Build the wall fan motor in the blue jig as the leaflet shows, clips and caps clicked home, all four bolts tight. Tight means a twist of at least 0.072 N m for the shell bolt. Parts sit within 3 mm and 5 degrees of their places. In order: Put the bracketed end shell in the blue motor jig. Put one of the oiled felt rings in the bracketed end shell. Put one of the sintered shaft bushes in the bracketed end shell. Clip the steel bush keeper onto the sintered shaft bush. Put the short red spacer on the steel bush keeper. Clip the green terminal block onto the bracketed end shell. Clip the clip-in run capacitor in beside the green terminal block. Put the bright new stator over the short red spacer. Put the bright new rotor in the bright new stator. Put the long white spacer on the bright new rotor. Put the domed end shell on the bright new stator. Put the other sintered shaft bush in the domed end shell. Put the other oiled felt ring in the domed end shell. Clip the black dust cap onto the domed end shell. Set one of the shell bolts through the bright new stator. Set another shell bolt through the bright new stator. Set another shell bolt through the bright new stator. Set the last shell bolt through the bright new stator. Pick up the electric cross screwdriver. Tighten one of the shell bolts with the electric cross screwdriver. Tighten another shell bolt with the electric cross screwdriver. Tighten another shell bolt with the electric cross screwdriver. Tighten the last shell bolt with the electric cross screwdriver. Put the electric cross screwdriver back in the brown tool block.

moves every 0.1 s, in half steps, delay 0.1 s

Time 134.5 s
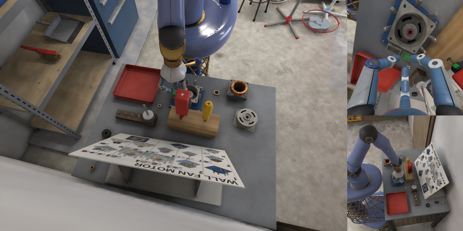C564 R493646353498600499478498403026t500479646i518511646m481511647e497509387

R500498500
Rt500499501
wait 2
Rt500506500i496498500m505497500
hold
Rt500506499i496497500m505497499
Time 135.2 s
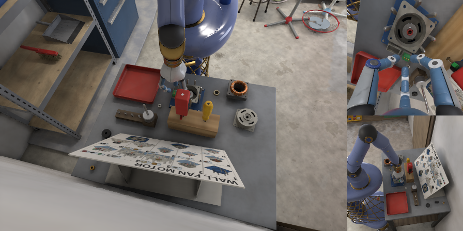C564 R493646353498600499478499403022t500481647i516510646m483509647e497509387

Rt500506499i496497500m505497499
Rt500505500i496497500m505497500
Rt500504500i496498500
Rt500504500i496498500m504498500
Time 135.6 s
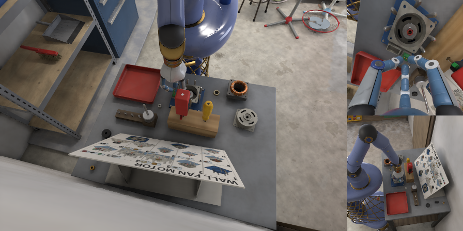C564 R493646353498600499478499403009t500488646i512507647m489506647e497509387

Rt500505500i496498500m505497500
Ri496497500m505497500
Rt500504500i495497500m505497500
R499504497503500499500t500502500i497498500m502499499
